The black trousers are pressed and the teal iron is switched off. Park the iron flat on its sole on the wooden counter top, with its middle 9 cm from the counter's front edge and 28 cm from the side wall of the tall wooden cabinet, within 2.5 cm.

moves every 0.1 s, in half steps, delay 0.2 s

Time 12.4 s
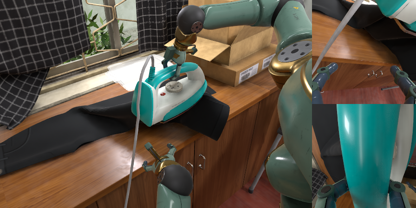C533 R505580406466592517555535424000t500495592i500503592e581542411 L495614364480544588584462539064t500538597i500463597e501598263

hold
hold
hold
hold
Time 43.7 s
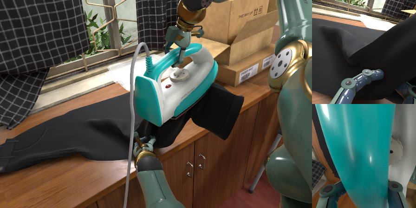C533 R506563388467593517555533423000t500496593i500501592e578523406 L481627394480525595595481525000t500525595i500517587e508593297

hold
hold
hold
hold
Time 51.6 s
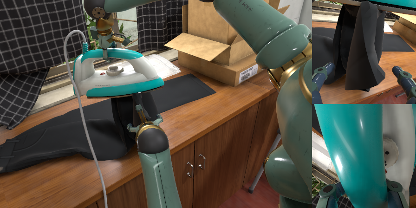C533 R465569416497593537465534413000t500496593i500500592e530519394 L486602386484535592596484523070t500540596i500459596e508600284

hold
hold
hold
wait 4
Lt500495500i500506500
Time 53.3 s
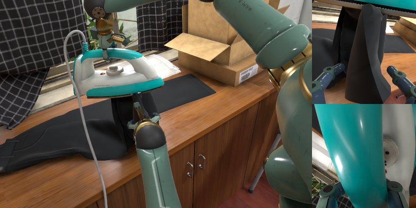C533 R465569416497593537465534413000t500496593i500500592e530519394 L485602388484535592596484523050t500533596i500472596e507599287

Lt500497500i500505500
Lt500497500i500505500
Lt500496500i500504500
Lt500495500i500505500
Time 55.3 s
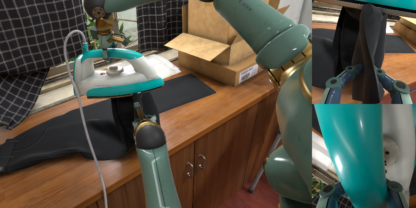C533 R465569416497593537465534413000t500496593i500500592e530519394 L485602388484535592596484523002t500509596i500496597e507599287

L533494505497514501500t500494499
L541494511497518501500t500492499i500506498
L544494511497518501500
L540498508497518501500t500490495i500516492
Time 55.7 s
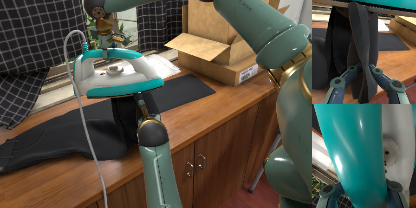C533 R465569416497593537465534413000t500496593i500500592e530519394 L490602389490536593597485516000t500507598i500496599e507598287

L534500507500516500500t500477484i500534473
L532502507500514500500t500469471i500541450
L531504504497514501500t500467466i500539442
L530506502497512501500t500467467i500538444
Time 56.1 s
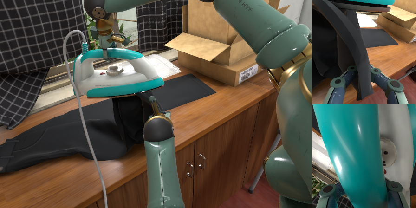C533 R465569416497593537465534413000t500496593i500500592e530519394 L498602392502537593599485504000t500506598i500498599e505596289

R502490497 L529506500498510499500
L526508498t500469469
L525510495500502500500t500471471
L523510494
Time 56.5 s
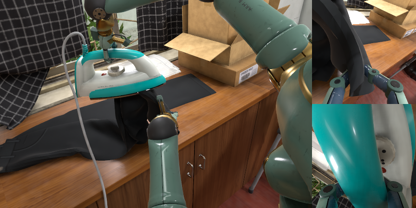C533 R465569416497593537465534413000t500496593i500500592e530519395 L503603393510538592599485496000t500502595i500497598e505595290

L522510493
L520510492
L520508492
L515506493
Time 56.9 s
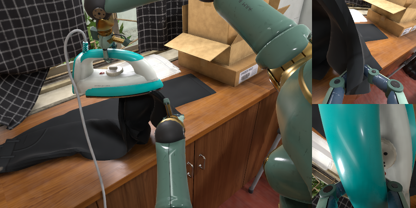C533 R465569416497593537465534413000t500496593i500500592e530519394 L508605392510538592599484496000t500502595i500497598e507597290

hold
hold
hold
hold
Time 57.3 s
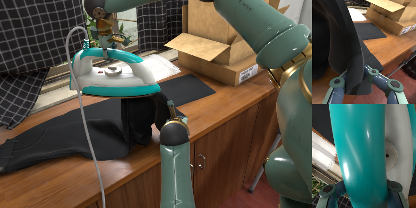C533 R465569416497593537465534413000t500496593i500500592e530519394 L510606392510538592599484496000t500502595i500497598e508599289

hold
hold
hold
hold
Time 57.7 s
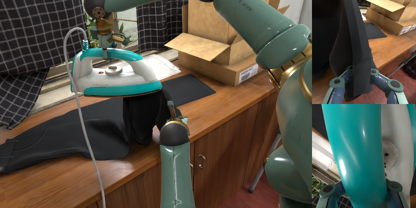C533 R465568416497593537465534413000t500496593i500500592e530519394 L510607392510538592599484496000t500502595i500497598e508599289

hold
hold
hold
hold
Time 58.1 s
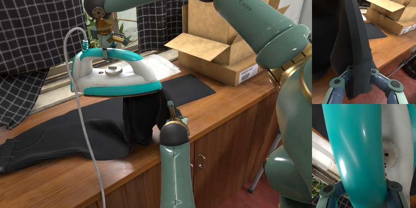C533 R465569416497593537465534413000t500496593i500500592e530519394 L510607392510538592599484496000t500502595i500497598e508599289

hold
hold
hold
hold
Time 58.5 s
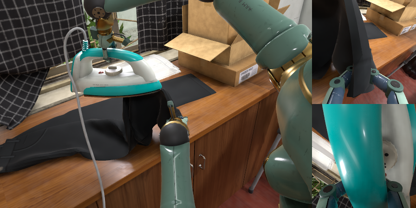C533 R465569416497593537465534413000t500496593i500500592e530519394 L510607392510538592599484496000t500502595i500497598e508599289

hold
hold
hold
hold
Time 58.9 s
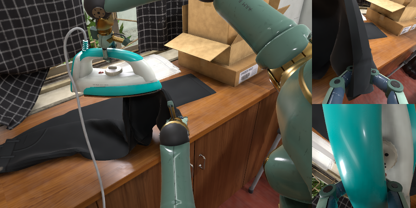C533 R465569416497593537465534413000t500496593i500500592e530519394 L510607392510538592599484496000t500502595i500497598e508599289

hold
hold
hold
hold
Rt500524478
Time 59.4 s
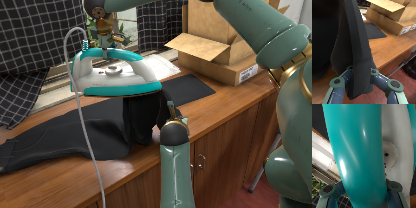C533 R465569416497593537465534413000t500496593i500500592e530519394 L510607392510538592599484496000t500502595i500497598e508599289

hold
hold
hold
hold
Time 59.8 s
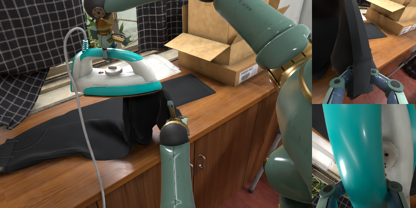C533 R465569416497593537465534413000t500496593i500500592e530519394 L510607392510538592599484496000t500502595i500497598e508599289

R501492496 L512504494
R497492493 L523512491
R495492494e487512501 L527516489
R495490494e486516503 L526516487
R495490494e488510497 L528516488
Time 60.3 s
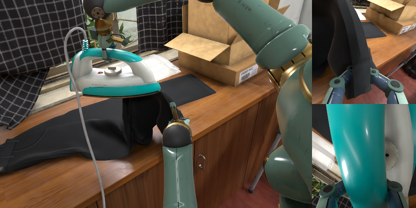C533 R464569416497593537465534413000t500496593i500500592e529519394 L512608391510538592599485496000t500502595i500497598e510600288

R495488494e486506493 L531518487t500472472
R492486494e484504491 L531520487t500473473
R490484493e482504490 L532522485
R495492494e484504491 L528516488i500542443
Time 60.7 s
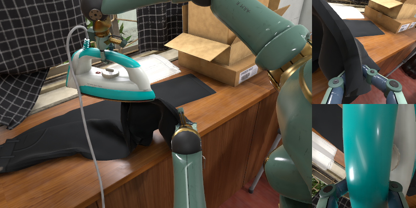C533 R463569415497593537465534413000t500496593i500501592e528521395 L516611389509537592599485496000t500498594i500494599e513604287

R496492495e487504491 L527514489t500475474
R496492495 L525514488
R495492494 L525516488
R495492494 L528514488
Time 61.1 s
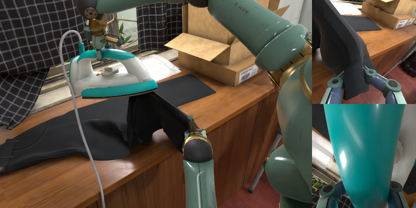C533 R461568415497593537465534413000t500496593i500500592e525521393 L523616387510538592599484496000t500498594i500494599e518609284

R496490492 L528514488
R495488494 L528518488
R495492494 L525516488
R495494494 L525514488
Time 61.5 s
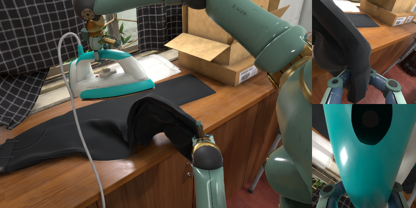C533 R459568414497593537464534413000t500496593i500500592e524522392 L528619385510538592599484496000t500498594i500494599e522611282

R496494495 L522512489
L516506491
R503492495
hold
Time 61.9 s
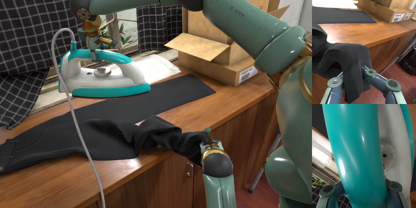C533 R457569414497593537465534413000t500496593i500500592e522522391 L533623383510538592599484496000t500498594i500494599e526613280

hold
hold
hold
hold
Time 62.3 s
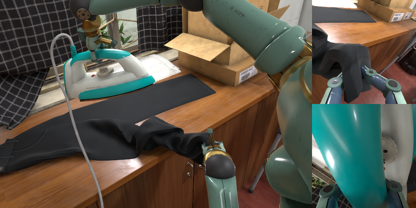C533 R457568414497593537465534413000t500496593i500500592e522522391 L533623383510538592599484496000t500498594i500494599e526614280

hold
hold
hold
hold
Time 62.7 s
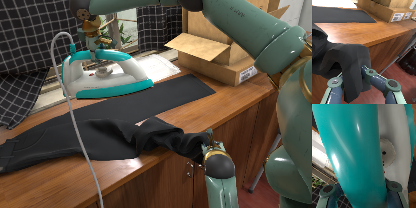C533 R457568414497593537465534413000t500496593i500500592e522522391 L533623383510538592599484496000t500498594i500494599e526614280

hold
hold
hold
hold
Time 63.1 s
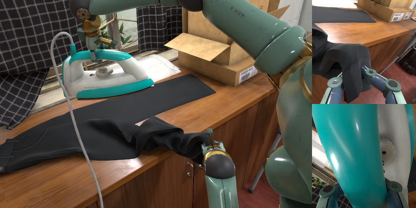C533 R457568414497593537465534413000t500496593i500500592e522522391 L533623383510538592599484496000t500498594i500494599e526614280

hold
hold
hold
hold
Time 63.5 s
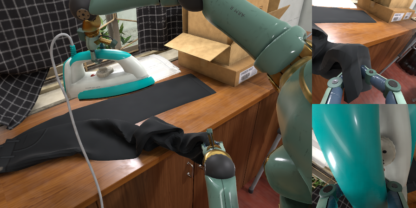C533 R457568414497593537465534413000t500496593i500500592e522522391 L533623383510538592599484496000t500498594i500494599e526614280

hold
hold
hold
hold
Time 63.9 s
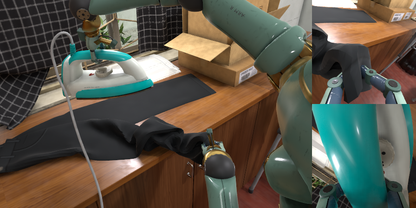C533 R457568414497593537465534413000t500496593i500500592e522522391 L533623383510538592599484496000t500498594i500494599e526614280

hold
hold
Le489492502
Le478488504
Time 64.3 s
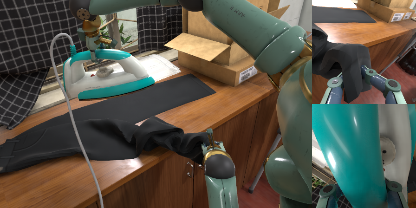C533 R457568414497593537465534413000t500496593i500500592e522522391 L533623383510538592599484496000t500498594i500494599e526614280

Le472486505
hold
hold
R528500498500488500500e522476503 L514496512500506500500
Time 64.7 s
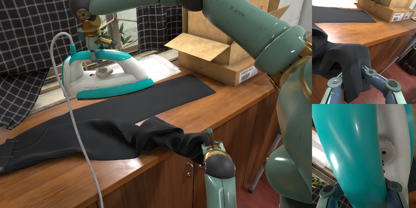C533 R457569414497593537465534413000t500496593i500500592e522522391 L533623383510538592599484496000t500498594i500494599e523612280

R555508501502474501500e555466523 L525494524500512500500
R570512504502468501500e572482540 L531492529500514500500
R573514504500466500500e576498545 L532492532500512500500
R572516501500464500500e577508543 L530492530500512500500
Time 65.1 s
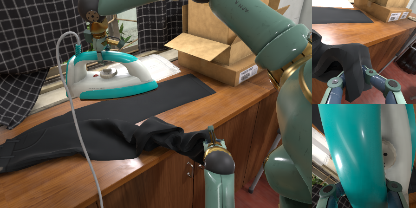C533 R463570414493592537473534410000t500496593i500500592e529518393 L536623385514538591598484491000t500498594i500494599e521610284

R570514500502464501500e580518543 L530492528502514501500
R570514500502464501500e581530541 L530492528502514501500
R569514502502466501500e583542538 L527492528500514500500
R565514501499470502500e578552532 L518494517
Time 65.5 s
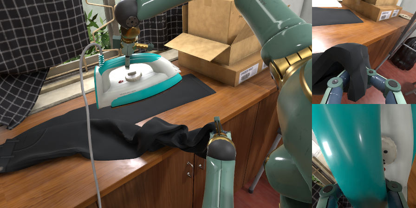C533 R478575416483592535499535406000t500496593i500500592e547519403 L542621393523538590597484482000t500498594i500494599e520606292

R559510502500472500500e576564528
R556508500502472501500e567564519
R550508498502474501500
R550506498502474501500
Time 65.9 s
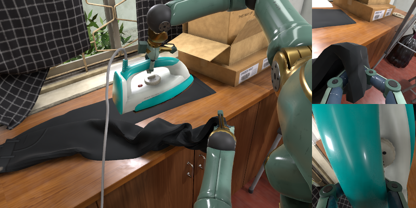C533 R492580417474592530521536409000t500496593i500500592e566531411 L546621397529538588596484476000t500498594i500494599e519602297

R553506500500474500500
R555508501500474500500
R529506493500482500500
R488502479
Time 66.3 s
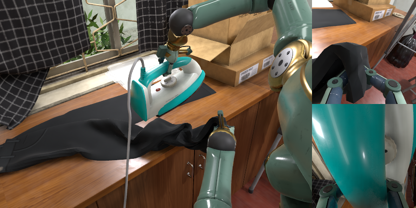C533 R504584417467591524542537417000t500496593i500500592e581527407 L546621397529538588596484476000t500498594i500494599e519602297

R450504463500498500500
R427504450500498500500
R429504451
R444502461499502502500e423690513
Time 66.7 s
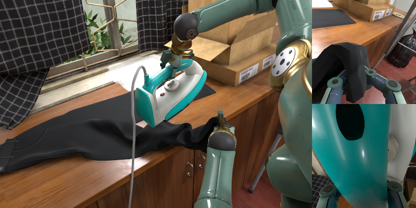C533 R498586412465591522547537420000t500496593i500500592e572538412 L546621397529538588596484476000t500498594i500494599e519602297

R454500468499504502500
R446498458
R431504448
R420504443
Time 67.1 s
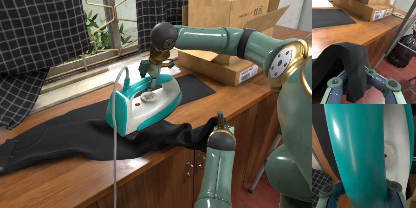C533 R485588404465591521546536419000t500496593i500500592e555570411 L546621397529538588596484476000t500498594i500494599e519602297

R417504441
R417506441
R416506442
R418510446
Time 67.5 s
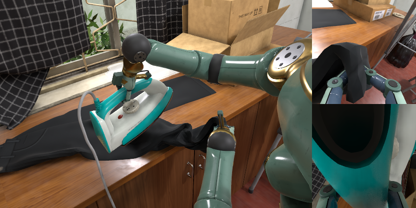C533 R469591393465591522546537419000t500496593i500500592e538577404 L546621397529538588596484476000t500498594i500494599e519602297

R424518452
R430528461
R436536470
R438542474
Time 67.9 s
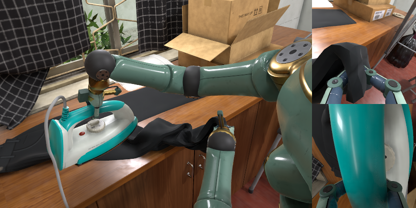C533 R450595382465591522546537419000t500496593i500500592e521579392 L546621397529538588596484476000t500498594i500494599e520602297

R438542477
R443540478
R450534480
R467522485
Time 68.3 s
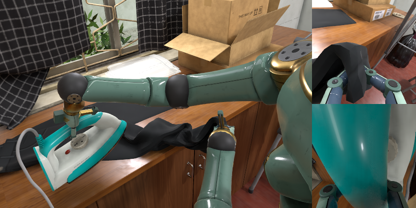C533 R433606376465591522546537419000t500496593i500500592e509578377 L546621397529538588596484476000t500498594i500494599e520602297

R488506492
hold
hold
R504492498
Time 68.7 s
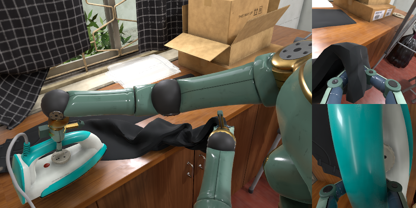C533 R427612374465591522546537419000t500496593i500500592e505576371 L546621397529538588596484476000t500498594i500494599e520602297

hold
R503492495
hold
hold
